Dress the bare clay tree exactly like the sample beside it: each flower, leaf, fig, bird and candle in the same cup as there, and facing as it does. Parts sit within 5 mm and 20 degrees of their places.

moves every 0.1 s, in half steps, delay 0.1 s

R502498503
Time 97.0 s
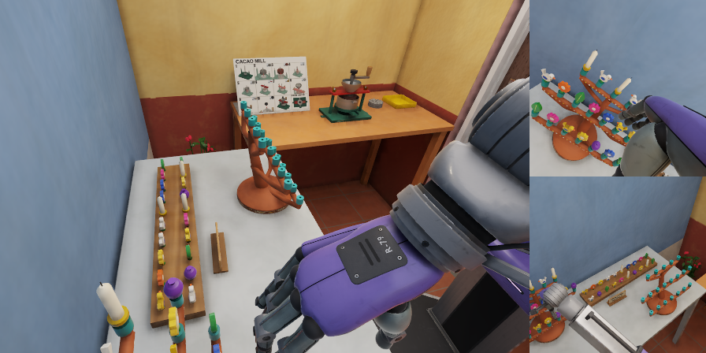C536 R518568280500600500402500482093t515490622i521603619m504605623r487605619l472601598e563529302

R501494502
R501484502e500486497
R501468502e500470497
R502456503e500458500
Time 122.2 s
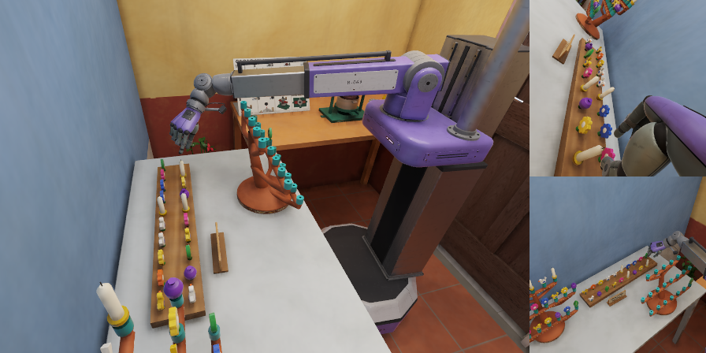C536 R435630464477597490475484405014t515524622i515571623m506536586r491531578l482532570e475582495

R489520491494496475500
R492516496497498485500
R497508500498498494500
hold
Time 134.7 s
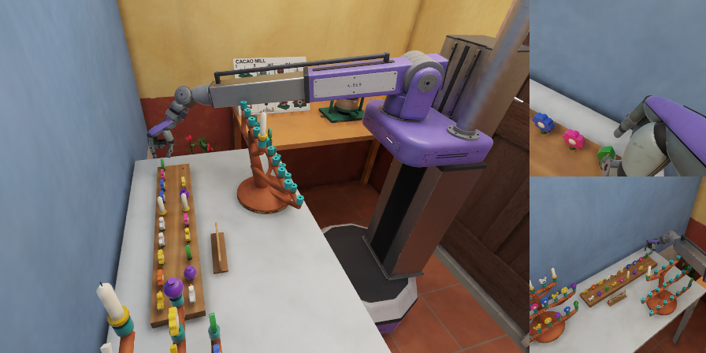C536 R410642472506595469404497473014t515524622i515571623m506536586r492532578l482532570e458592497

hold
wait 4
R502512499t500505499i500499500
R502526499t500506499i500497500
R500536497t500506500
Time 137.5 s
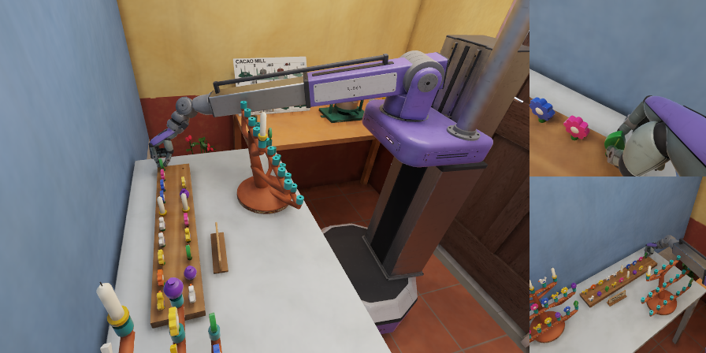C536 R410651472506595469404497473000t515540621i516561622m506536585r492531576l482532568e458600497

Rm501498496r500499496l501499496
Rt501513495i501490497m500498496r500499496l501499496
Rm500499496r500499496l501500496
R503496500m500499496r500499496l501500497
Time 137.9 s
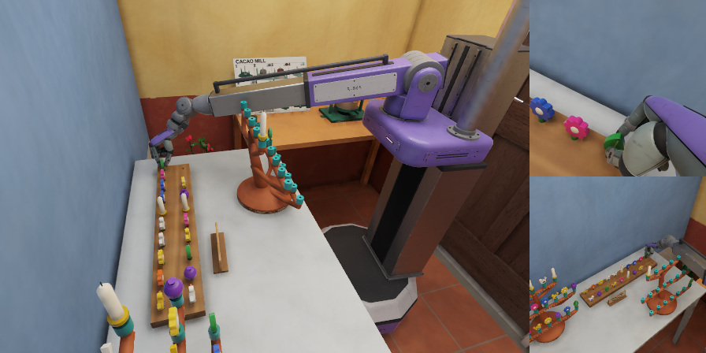C536 R410651472506595469404497473000t515538622i516558622m506533581r492530571l483530562e458600497

R501488502m500499496r500499496l501500497
R501478502m500499496r500499496l500500498
R501468502t502514494m500499496r500500496
R502460503m500499496l500501499
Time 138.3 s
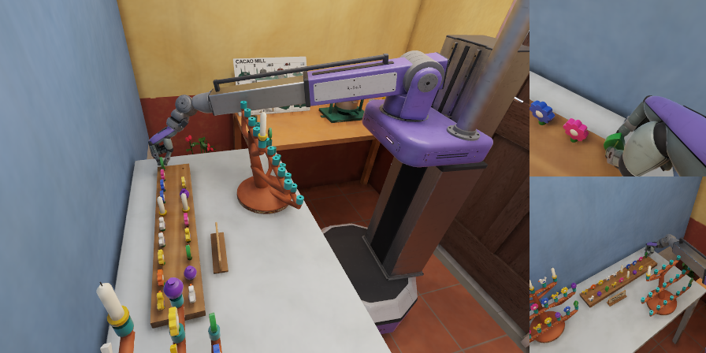C536 R410649472506595469404497473000t515538622i516558622m507533576r492528567l483530558e458599497

R513454508m500499496r499500497l500501499
R529448516
R550440525m500501498
R563436533
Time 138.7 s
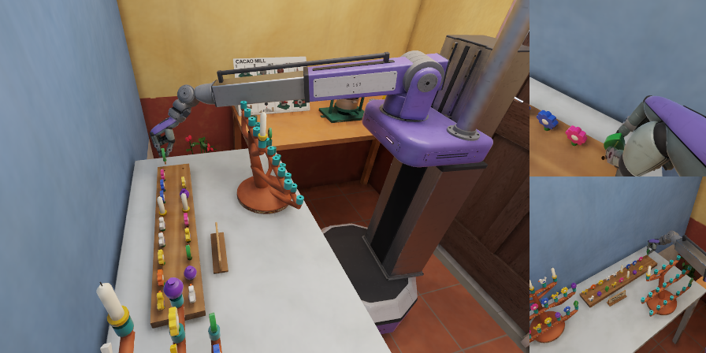C536 R414639474505595469404497473000t515538622i516558622m507532572r492528565l483531557e461591498

R573430536
R574424535500500500500
R578422537
R581420541500500500500
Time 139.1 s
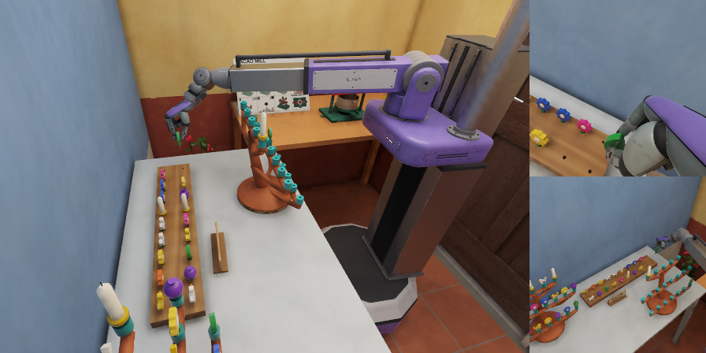C536 R430623482504595469404496474000t515538622i516558622m507533571r492528564l483531557e479575505

R584420541
R585420540
R581420541
R576424541
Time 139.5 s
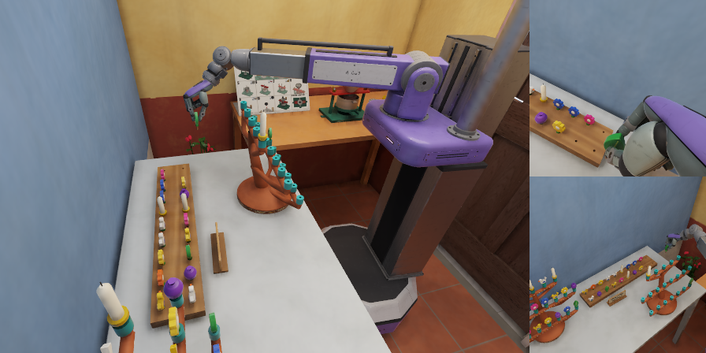C536 R445609489504595469404496474000t515539622i516558622m507533571r492528564l483531557e492565509

R570432536498500501500
R564438531
R556442526
R545450522
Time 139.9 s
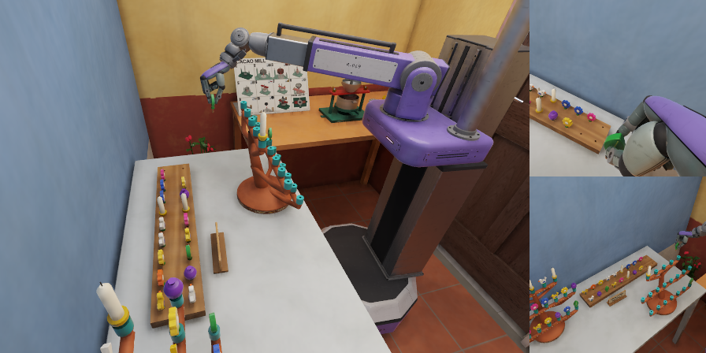C536 R459595496503595469403495474000t515539622i516558622m507533571r492528564l483531557e506554515

R533468516
R523486511
hold
R504500502
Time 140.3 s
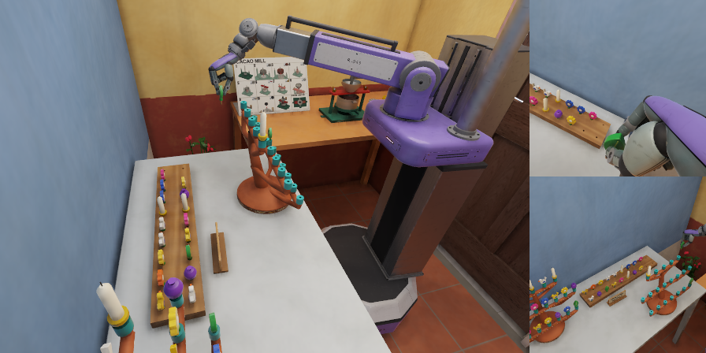C536 R466590499503595469403495474000t515539622i516558622m507533571r492528564l483531557e513548518

hold
R503498500
hold
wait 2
B500504500
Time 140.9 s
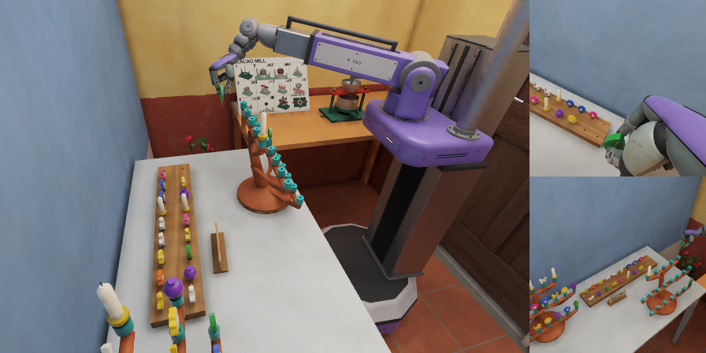C536 R466590499504595469404495474000t515539622i516558622m507533571r492528564l483531557e514548518

B501511500
B501519500
B501527500
B502535500
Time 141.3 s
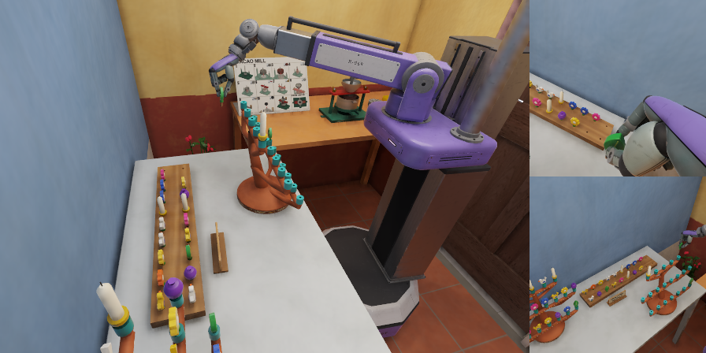C536 R467590492504595468404495474000t515539622i516558622m507533571r492528564l483531557e515548511

B502542501
B502549501
B503554500
B504560500
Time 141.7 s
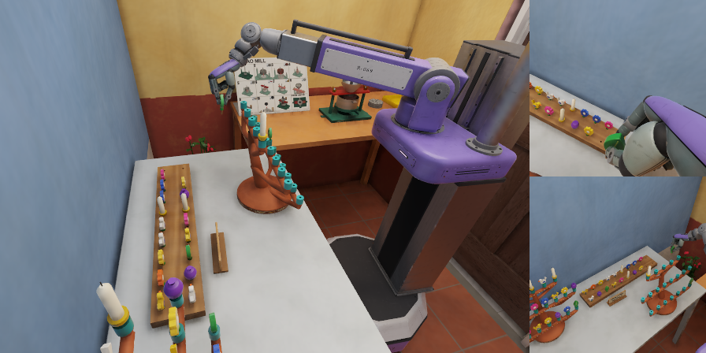C536 R469590475504595468404495474000t515539622i516558622m507533571r492528564l483531557e516548497

B503565501
B503567501
B504570500
B504573500
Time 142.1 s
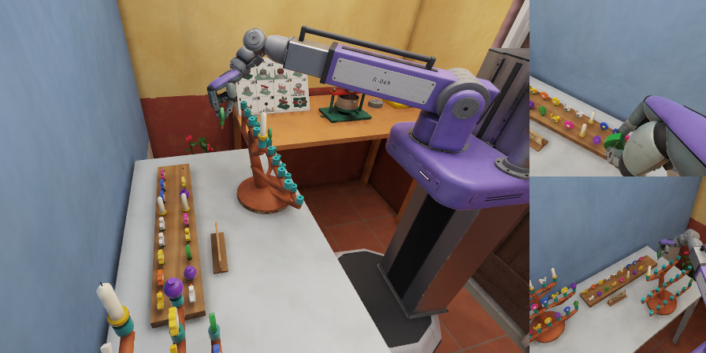C536 R472590447504595468404495474000t515539622i516558622m507533571r492528564l483531557e520548470

B503573501
B503574501
B504572501
B504570500
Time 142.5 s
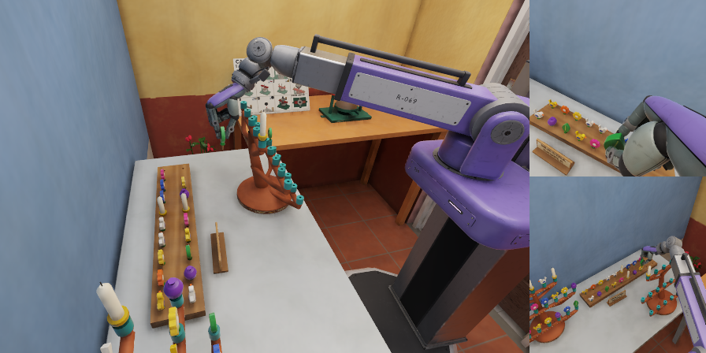C536 R477590416504595469404495474000t515539622i516558622m507533571r492528564l483531557e524548439

B504568500
B503565501
B503560501
Rt502513495m500500499 B503554500
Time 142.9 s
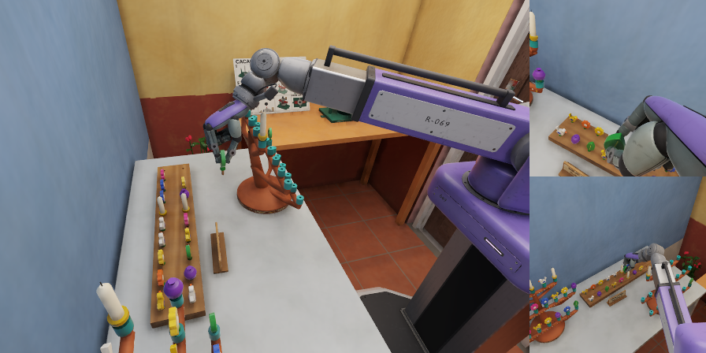C536 R480590387504595469404495473000t515539622i516558622m507533571r492528564l483531557e528548410

B502549500
B502542501
B502535501
B502527500
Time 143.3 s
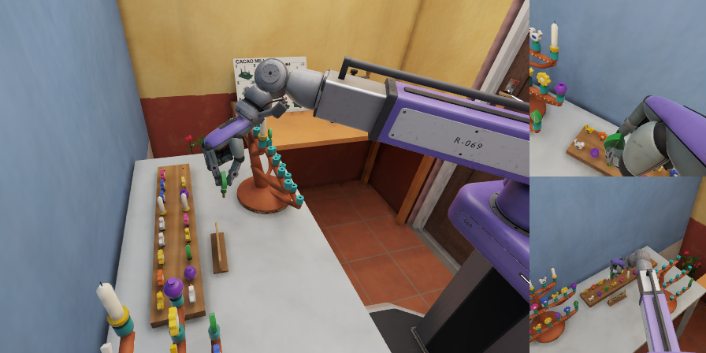C536 R483590368504595469404495473000t515538622i516558622m507533570r492528564l483531557e530548390

B501519500
B500511500
hold
hold
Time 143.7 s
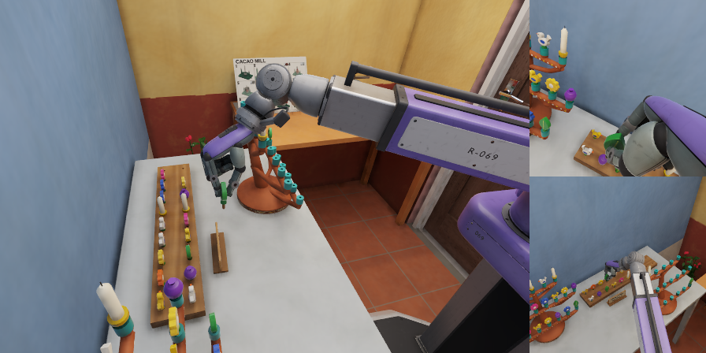C536 R484590361504595469404495473000t515538622i516558622m507533570r492528564l483531557e532548381

hold
hold
hold
R500494514
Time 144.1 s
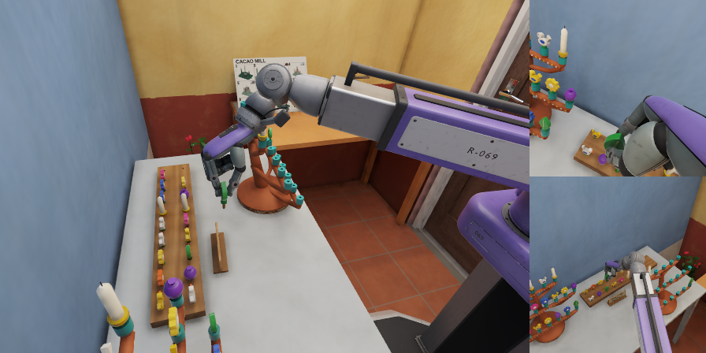C536 R484590361504595469404495473000t515539622i516558622m507533570r492528564l483531557e532548381

R501488532
R501482553
R503476569
R505472590
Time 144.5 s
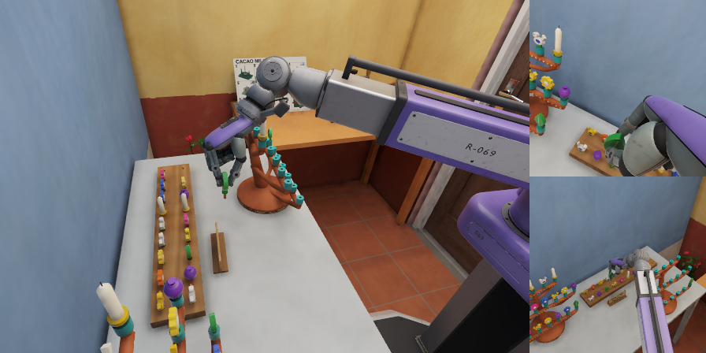C536 R484587369504595468404495473000t515539622i516558622m507533570r492528564l483531557e531546386

R507470606
R507470613
R504468613
R506468611503502500500
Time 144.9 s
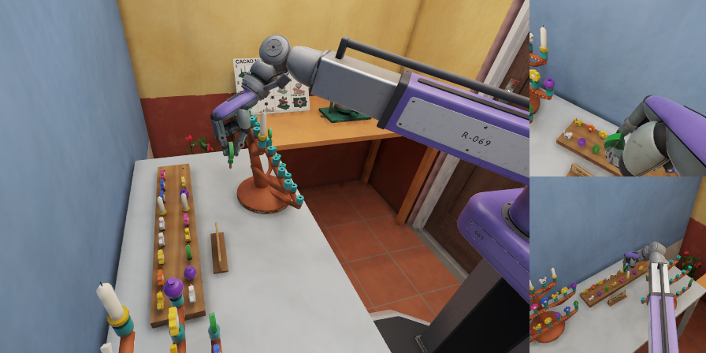C536 R485582390504595468404495473000t515539622i516558622m507533570r492528564l483531557e531541403

R510468611
R521470608
R531472598501500502500
R549476583504500502500
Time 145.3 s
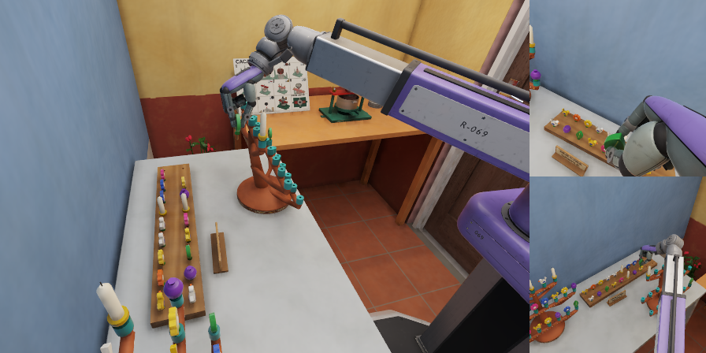C536 R488575413503595469404495474000t515539622i516559622m507533570r492528564l483531557e532536423

R566484561504500502500
R576500537506502501500
R579518517506502501500
R576546497506500501500
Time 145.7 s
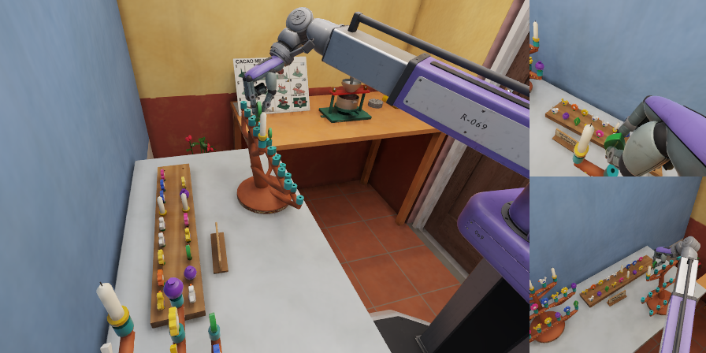C536 R502574425501596472403494475000t515539622i516559622m507533570r492528564l483531557e544533433

R573572482506500501500
R571588476507500503500
R569592473508500501500
R565592471508500501500
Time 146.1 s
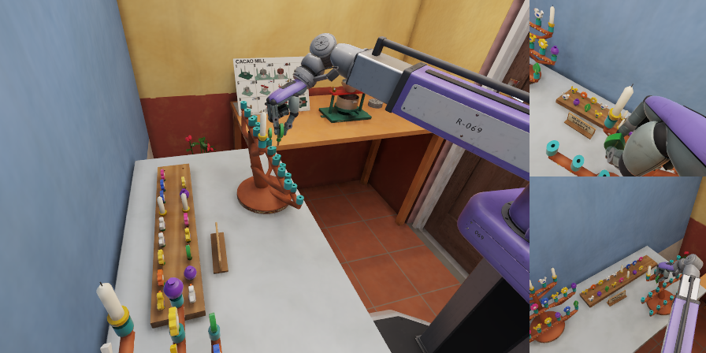C536 R517589421499597476403493475000t515539622i516559622m507533570r492528564l483531557e559545428

R559590470
R552586470499500498500
R545582470490500497500
R533570474487500495500
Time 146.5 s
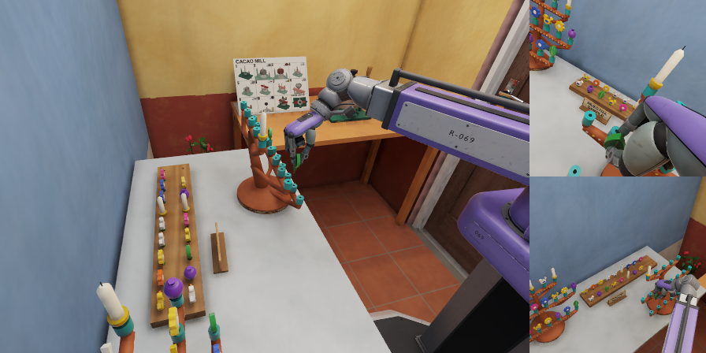C536 R528608415499597477403493475000t515539622i516559622m507533570r492528564l483531557e572560420

R522560479487498495500
R512542486490498497500t502512495i502489497
R509528491
R505512497499500498500
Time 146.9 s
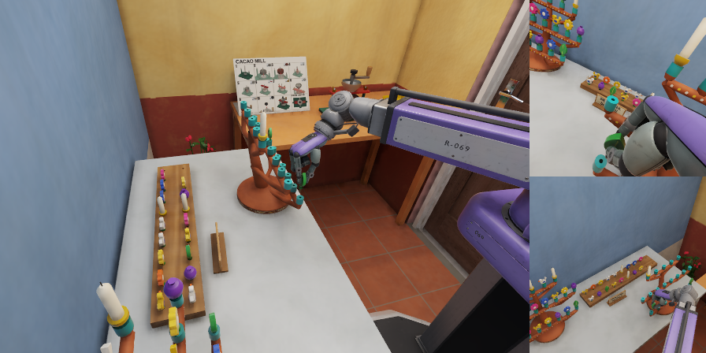C536 R533620411501595469403493475000t515538622i517558622m507533570r492528564l483531557e575573419

R502504499499500498500
hold
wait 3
R500500497
hold
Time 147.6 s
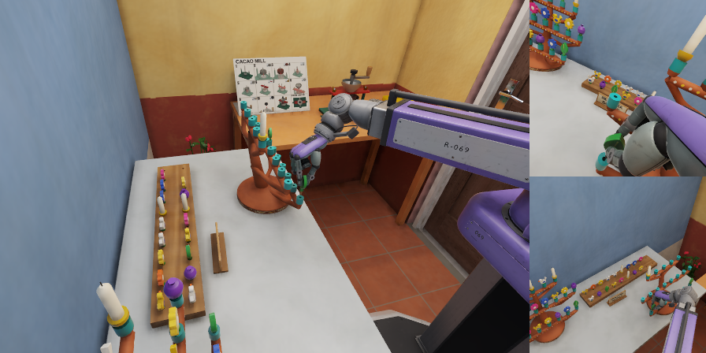C536 R533620411502595468403493475000t515538622i517558622m507533570r492528564l483531557e575573419

hold
hold
R502502499
R500504497
R499508496
